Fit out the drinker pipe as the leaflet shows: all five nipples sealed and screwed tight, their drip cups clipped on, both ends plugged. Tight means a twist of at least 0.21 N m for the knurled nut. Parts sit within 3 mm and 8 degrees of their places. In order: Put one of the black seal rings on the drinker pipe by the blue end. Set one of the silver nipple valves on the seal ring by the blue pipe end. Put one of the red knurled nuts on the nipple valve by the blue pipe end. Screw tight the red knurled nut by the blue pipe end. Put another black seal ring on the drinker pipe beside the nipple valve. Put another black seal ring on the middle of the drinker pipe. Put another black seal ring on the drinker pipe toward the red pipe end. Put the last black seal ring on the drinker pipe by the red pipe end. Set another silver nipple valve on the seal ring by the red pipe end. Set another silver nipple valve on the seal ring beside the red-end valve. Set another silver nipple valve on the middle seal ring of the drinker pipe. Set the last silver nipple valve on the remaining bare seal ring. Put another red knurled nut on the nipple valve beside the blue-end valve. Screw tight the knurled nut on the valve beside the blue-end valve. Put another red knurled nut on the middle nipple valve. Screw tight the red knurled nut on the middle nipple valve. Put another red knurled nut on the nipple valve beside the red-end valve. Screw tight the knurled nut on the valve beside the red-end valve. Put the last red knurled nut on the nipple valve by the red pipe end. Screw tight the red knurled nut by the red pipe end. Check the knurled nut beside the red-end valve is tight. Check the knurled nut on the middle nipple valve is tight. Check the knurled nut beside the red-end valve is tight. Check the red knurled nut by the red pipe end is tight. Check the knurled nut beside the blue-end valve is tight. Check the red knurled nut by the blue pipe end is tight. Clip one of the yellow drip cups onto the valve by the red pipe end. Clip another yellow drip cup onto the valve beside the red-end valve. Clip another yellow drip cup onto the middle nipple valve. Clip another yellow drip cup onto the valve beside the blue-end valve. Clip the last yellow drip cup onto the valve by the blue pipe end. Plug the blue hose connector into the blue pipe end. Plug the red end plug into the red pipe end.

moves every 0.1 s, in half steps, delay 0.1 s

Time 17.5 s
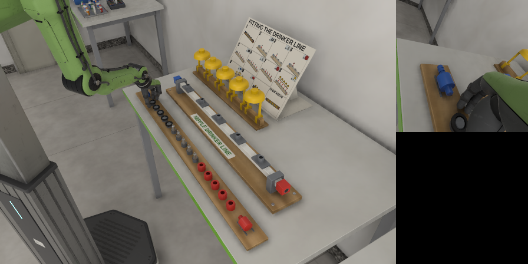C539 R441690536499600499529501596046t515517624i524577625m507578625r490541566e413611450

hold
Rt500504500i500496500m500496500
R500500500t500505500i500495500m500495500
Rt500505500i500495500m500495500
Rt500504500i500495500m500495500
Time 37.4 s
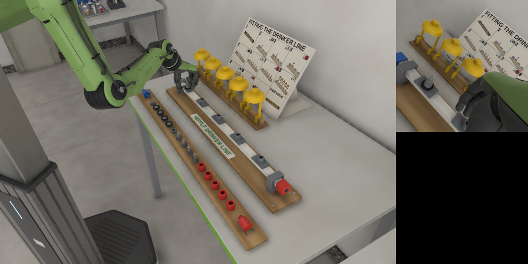C539 R482660509500600500574500568035t515522624i524572625m507572625r490540566e437608424

R509510407498514501500
R512512409500512500500
R513512408500512500500
R515512407500510500500
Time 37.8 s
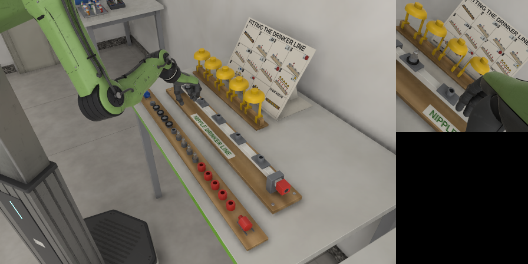C539 R484662490500600500580500560035t515522624i524572625m507572625r490540566e441603406

R516512409500506500500
R518512409
R518510409500496500500
R521512406499488498500
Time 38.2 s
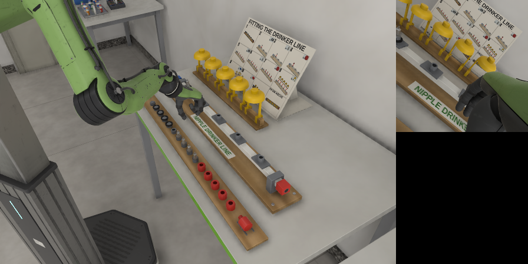C539 R487665471500600500583500556035t515522624i524572625m507572625r490540566e447592390

R522512409498480501500
R520514421498472501500
R515512433500468500500
R512512438500466500500
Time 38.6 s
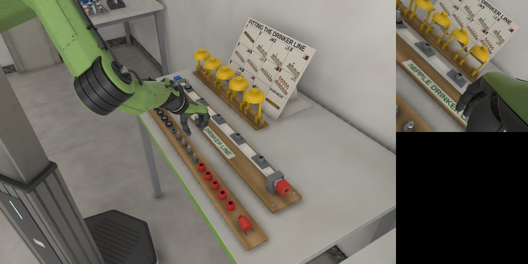C539 R492667453500600500575500567035t515522624i524572625m507572625r490540566e456576379

R511512440500468500500
R513520440500476500500
R513528441500486500500
R508534458500502500500
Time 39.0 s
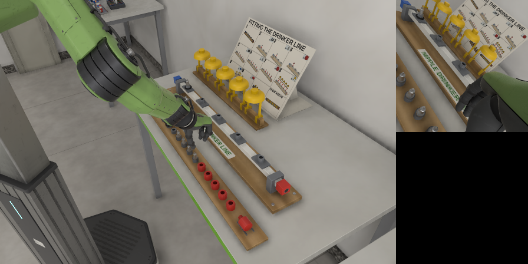C539 R494670441500600500558500581035t515522624i524572625m507572625r490540566e461567376

R504534478500514500500
R501528496500518500500
R500522500498514501500
R501514502498508501500
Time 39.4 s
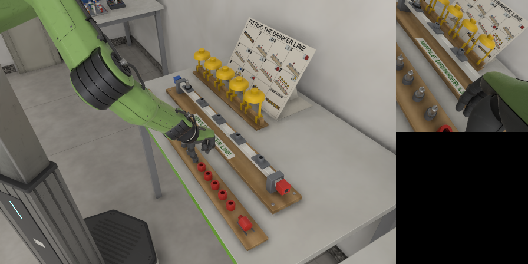C539 R496677434500600500563500578035t515522624i524572625m507572625r490540566e456572376

hold
hold
R500500500500500500500
hold
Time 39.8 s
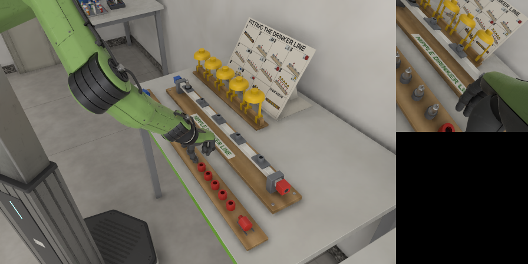C539 R496679435500600500566500575035t515522624i524572625m507572625r490540566e455574377

Rt500496501i499505501m499496498
Rt500486502i497516502m499483487
Rt499475501i494526501m499474469
Rt500472498i493525498m500478461
Rt500480497i494516496m501491470
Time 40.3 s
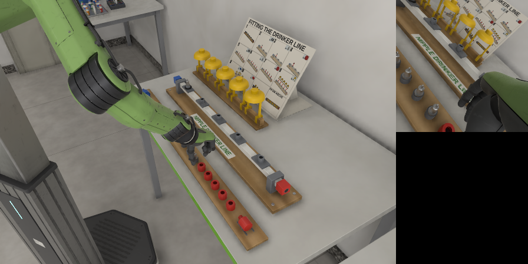C539 R496679435500600500566500575048t515508626i521589628m505553609r490540566e455574377

Rm501498481
hold
Ri500503499m500500495
hold
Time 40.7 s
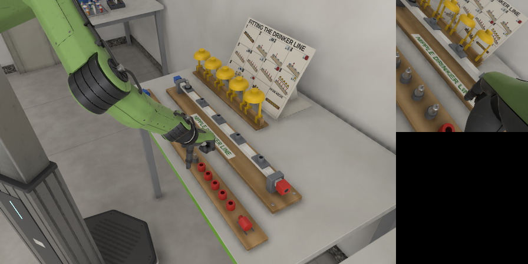C539 R496679435500600500566500575070t515488623i515603625m506543576r490540566e455574377

hold
hold
hold
R500506500500504500500t500512501i500493501
R501512502500506500500t500516501i500489501
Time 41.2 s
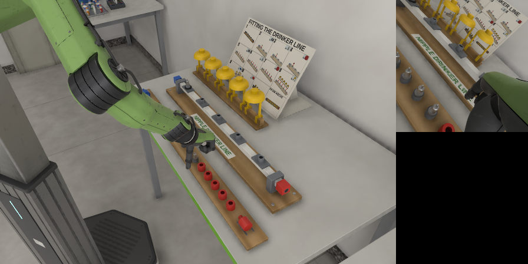C539 R496679435500600500566500575071t515489623i515605624m506544574r490540566e455574377

R501518502500508500500t500514501i500488501
R499520504500510500500t500512500i500491499
R501524502500510500500t500514500i500490499
R499526503500508500500t500513500i500489500
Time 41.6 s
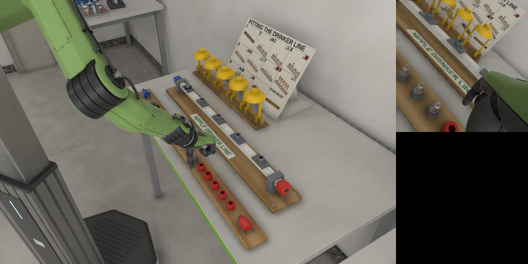C539 R496683435500600500571500571044t515508624i515589625m506544574r490540566e452578378

R499526498500508500500t500505500i500487500
R502524499500506500500t500502500i500495500
R502522499500506500500t500501500i500495500
R501520502500506500500t500502500
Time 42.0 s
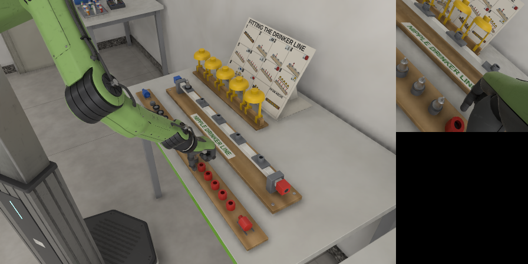C539 R496688435500600500574500567029t515516625i515577625m506544574r490540566e449583381

R501512502t500500499i500498500
Rt500506499i500494499m500500499r500500499
Rt500502500i500498500m500500501r500499500
Rt500506500i500495500m500500499r500500499
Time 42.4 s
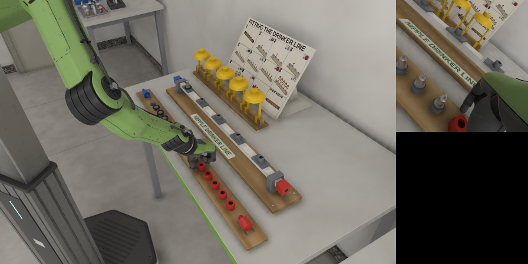C539 R496690435500600500575500566023t515520624i515572625m506544573r490540566e447586383

Rt500502501i500498501m500500501r500500501
R497502499t500502500i500498500r500501500
R495502497500498500500t500506499i500493499m500500499r500500498
Rt500501500i499500500m500500501r500499500
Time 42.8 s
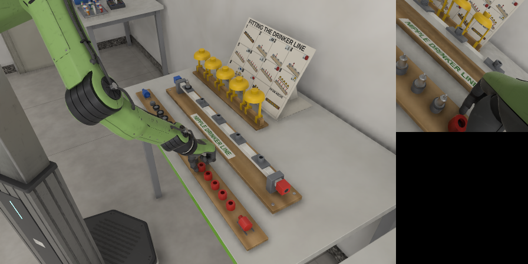C539 R496690435500600500575500566019t515523624i516570625m506543574r490541566e447586383

Rm500500501r500500501
R500500500m500500501
Ri500501500
Rt500504500i500495500
Rt500505500i500494500
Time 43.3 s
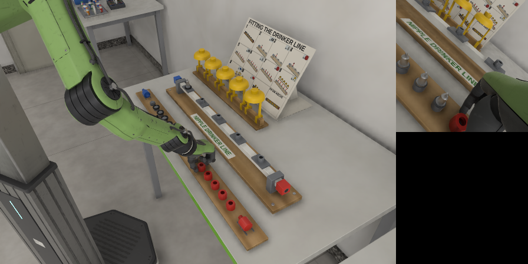C539 R495690435500600500575500566018t515524624i515570626m506543575r490541566e447586383

Rt500505500i500494500
Rt499500500i500498500
Rt500505499i501493498m500500499r500500499
Rt501511497i502488496m500500497r500500497
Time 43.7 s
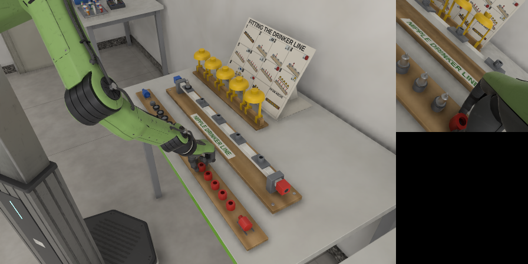C539 R495690435500600500575500566013t515527625i515566626m506543574r490541566e447586383

Rt501515496i502485496m500500497
Rt502515496i502487496m500500497r500500497
Ri502486496m500500497r500500497
Rm500500497r500500497
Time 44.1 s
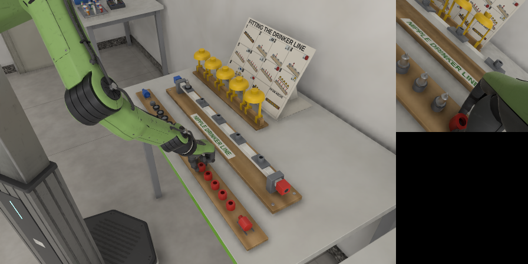C539 R495690435500600500575500566011t515528624i515564625m506543571r490541563e447586383

Rm500500497r500500497
hold
R500490500500498500500m500500497r500501497
R498480501500494500500
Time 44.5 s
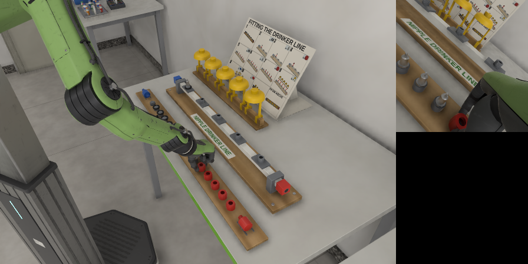C539 R495690435500600500575500566011t516528624i515564625m506543568r490541559e447586383

R498466501500490500500m500500497r500501498
R497456503500488500500
R495444512500484500500m500501498r500501499
R493438525500484500500
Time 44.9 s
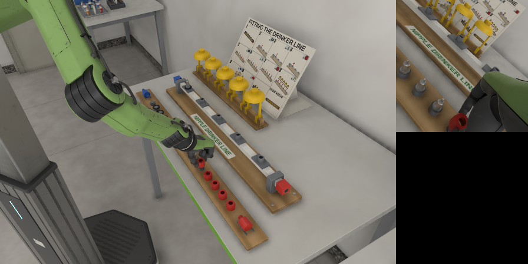C539 R495684435500600500571500571011t516528624i515564625m507544564r490542557e451580379

R492442549500496500500
R490450568500512500500
R490456576500524500500
R492460576500530500500
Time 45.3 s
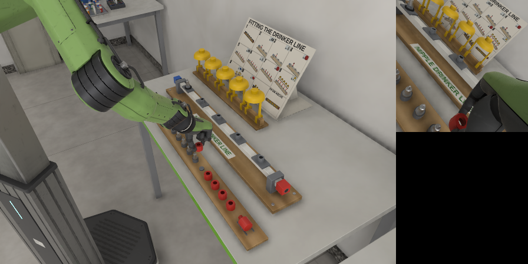C539 R494673444499600500569500573011t516528624i515564625m507544563r490543556e457573377

R490464576500532500500
R489466579500530500500
R487470581500524500500
R487472588500518500500
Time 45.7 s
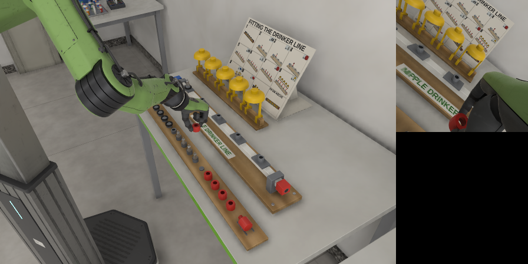C539 R492665460500600500583500556011t516528624i515564625m507545563r490543556e454581383

R486474590
R486476590500500500500
R486482590500492500500
R485488588500488500500
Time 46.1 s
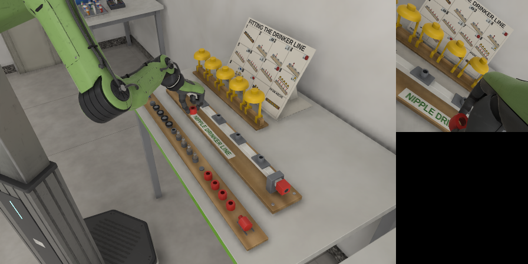C539 R489660478500600500587500550011t516528624i515564625m507545563r490543556e448595396

R485492588500486500500
R486494590500484500500
R486494590500482500500
R485492588500482500500
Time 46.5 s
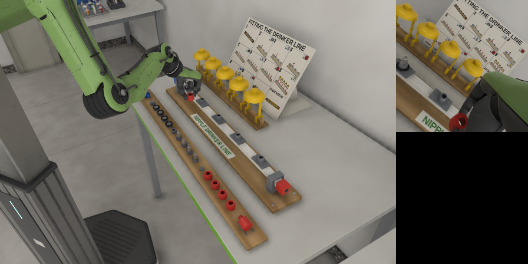C539 R486658496500600500582500558011t516528624i515564625m507545563r490543556e442604412

R483492589500482500500
R483492589500482500500
R484494591502482499500
R487494592502482499500
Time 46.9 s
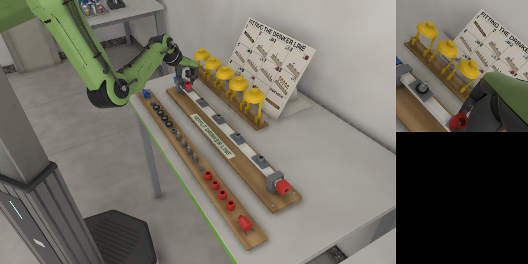C539 R483656514499600499573501568011t516528624i515564625m507545563r490543556e438608429

R488496590500482500500
R492498584500484500500
R495506573500486500500
R496516556502490499500
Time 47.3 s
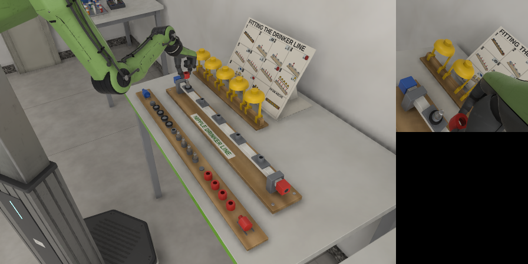C539 R481655532500600499564501577011t516528624i515564625m507544563r490543556e437608447

R497524530502494499500
R497526511
R498518501
R500506500500500500500
